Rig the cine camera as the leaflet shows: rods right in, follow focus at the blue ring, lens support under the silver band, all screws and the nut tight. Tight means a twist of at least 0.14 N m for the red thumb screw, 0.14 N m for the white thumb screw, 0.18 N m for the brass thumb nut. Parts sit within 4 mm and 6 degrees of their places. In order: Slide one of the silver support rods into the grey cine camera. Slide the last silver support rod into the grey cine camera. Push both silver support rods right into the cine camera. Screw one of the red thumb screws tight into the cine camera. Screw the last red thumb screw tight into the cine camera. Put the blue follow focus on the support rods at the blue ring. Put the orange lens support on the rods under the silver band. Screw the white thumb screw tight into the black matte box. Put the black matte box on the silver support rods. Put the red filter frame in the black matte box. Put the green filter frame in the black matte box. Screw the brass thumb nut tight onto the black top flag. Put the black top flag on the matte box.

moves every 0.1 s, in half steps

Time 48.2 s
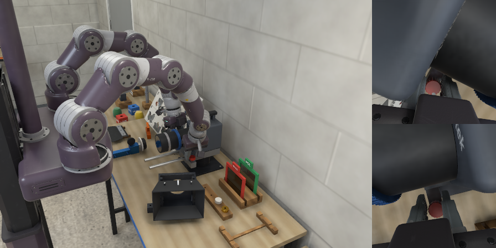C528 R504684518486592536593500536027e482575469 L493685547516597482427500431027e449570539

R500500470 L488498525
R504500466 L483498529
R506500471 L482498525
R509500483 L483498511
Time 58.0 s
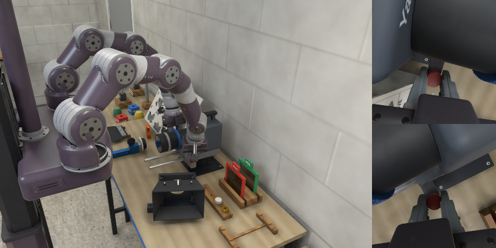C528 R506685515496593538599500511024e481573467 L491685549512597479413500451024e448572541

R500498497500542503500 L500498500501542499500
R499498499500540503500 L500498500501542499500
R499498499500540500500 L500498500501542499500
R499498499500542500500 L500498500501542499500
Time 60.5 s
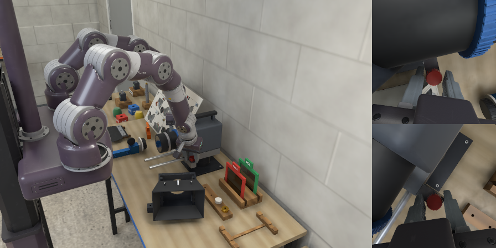C528 R506685515513593535594500465033e475571468 L491685549501597476400500497033e450575541

R499462493500494500500 L497464500501494501500
R497460481500480500500 L494468503503480503500
R496462469500462500500 L490484504505464506500
R495466453500446500500 L487494506510452508500
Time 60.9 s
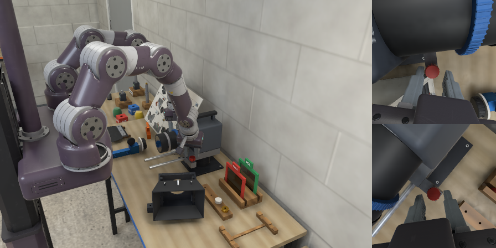C528 R506677512507593537598501479033e475564464 L490680550502598478402498482033e449570541

R497466443500436500540 L484498509515442511531
R496462436499428501540 L481498512521434511500
R495458432499422501540 L478498515524430511500
R495460429500420500522 L478498515521428508500
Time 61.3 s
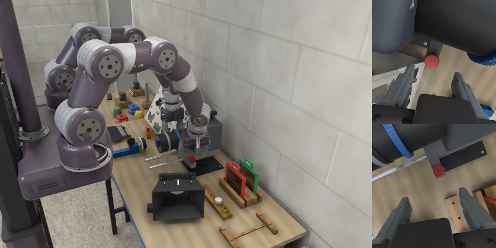C528 R505669499488592536595501530081e479558455 L486680553502600492421497439064e447565538

R496460430500420500500 L480498513517426504500
R496462433497426500500 L480498513510424499500
R496464439497434500500 L478498512506422497500
R497470449499444501500 L477500510502422496500
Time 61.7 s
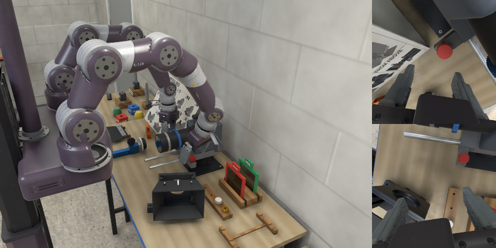C528 R504662487473592527570500571094e482554449 L482679555503600501460502408064e446563537

R498478459499456501500 L480498510500422494500
R498484472499468501500 L480498510499424496500
R498490483500480500500 L480498510497424497500
R499496490500490500500 L477498510497424497500
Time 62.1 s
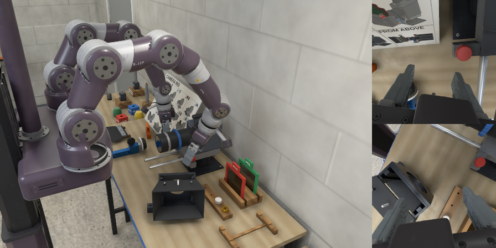C528 R504657479465592518545500589094e482552447 L478679558505600503524502403064e443561539

Re507492505 L477498510497422497500
L478498509499422496500
L478498509497424497500
L478498509497424497500
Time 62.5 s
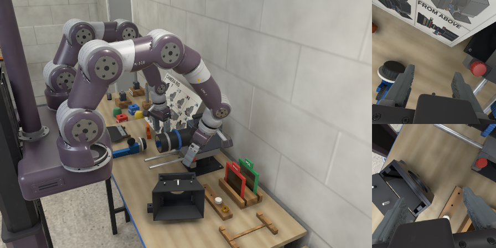C528 R504657479465592517544500590094e483552447 L474679560506600504568499427064e441560540

L480498510497424497500
L480498510496424496500
L477498510496424496500
L476500509496424498500
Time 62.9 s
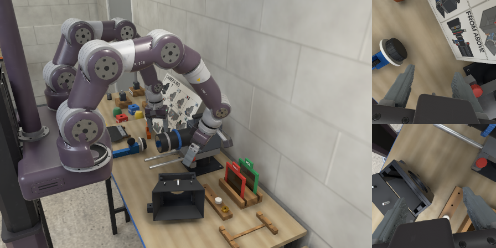C528 R504657479465592517544500590094e483552447 L469679563506600504598494483064e438559542

L477500507496422498500
L478498509496422498500
L478498509497424500500
L478498509496424501500
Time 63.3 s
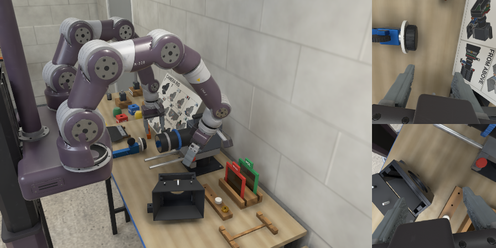C528 R504657479465592517544500590094e483552447 L464679566505600504591494540064e436559544

L478498509496424501500
L478498509496424501500
L477498507496424501500
L477498507497422503500
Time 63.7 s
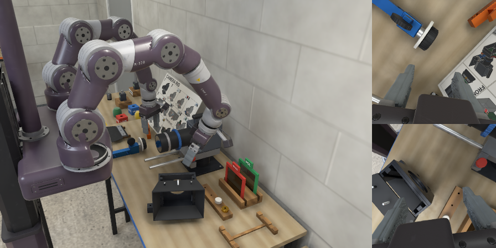C528 R504657479465592517544500590094e483552447 L460679568502600502555497584064e435559546

L477498510497422506500
L478498509498424507500
L477498507500426506500
L478498506501430507500
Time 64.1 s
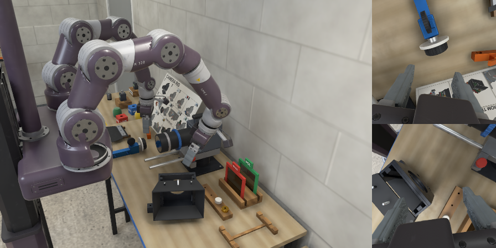C528 R504657479465592517544500590094e483552447 L455679570498600500500500600064e433559548

L480498505501438507500
L483502505500448506500
L487506504500460503500
L491518502501476501500
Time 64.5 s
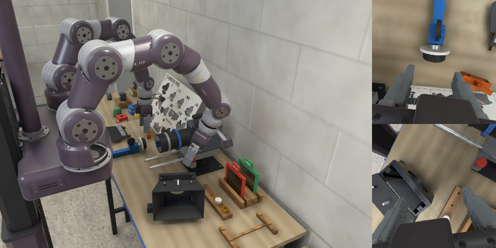C528 R504657479465592517544500590094e483552447 L452680571494600498461500592064e432560550

L494524500501488501500
L497516497
L499504499
hold
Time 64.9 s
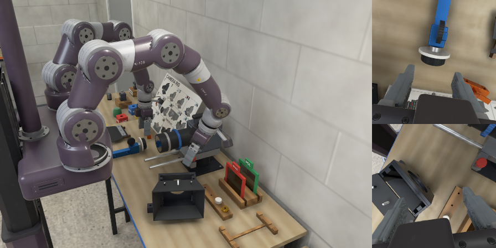C528 R504657479465592517544500590094e483552447 L451684571494600498456499590064e433563551

hold
hold
L500500497
R499498499 L502512496
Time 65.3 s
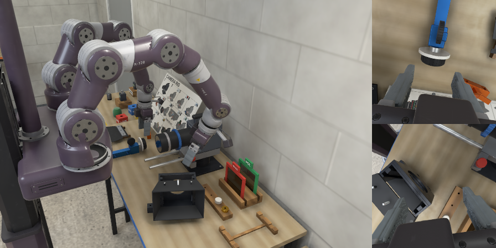C528 R504657479465592517544500590094e483552447 L451684571494600498457499590064e433563551

L502528496499500499500
L500544497
L497556497
L496560496
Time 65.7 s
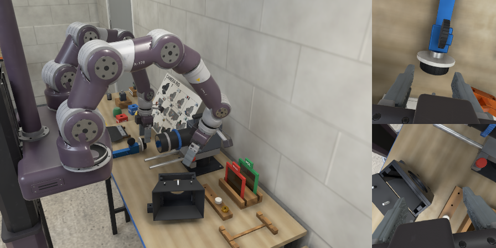C528 R504657479465592517544500590094e483552447 L451693571494600497457500590064e435571553

L496558496
L496546496
L494534497
L494520497
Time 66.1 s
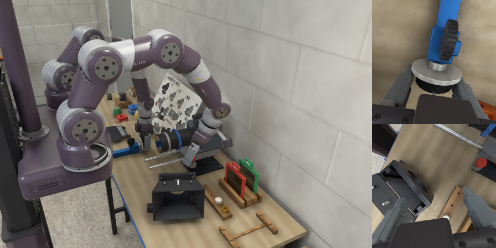C528 R504657479465592517544500590094e483552447 L450705570494600497457500590064e436581555

L494508497
L496500498
hold
L499498499
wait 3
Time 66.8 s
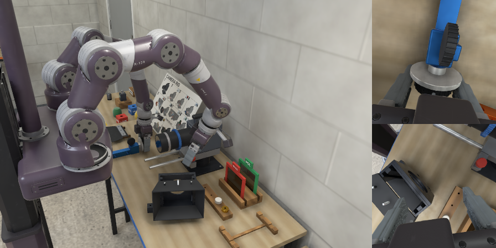C528 R504657479465592517544500590094e483552447 L450706570494600497457500590064e436582555

L499498499500500500466
hold
hold
hold
L499488499
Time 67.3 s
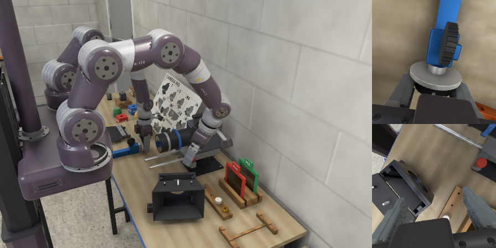C528 R504657479465592517544500590094e483552447 L450706570494600497457500590055e436582555

L500470497
L499454487500504500500
R497498497 L493446469500514500500
L489448440499528499500
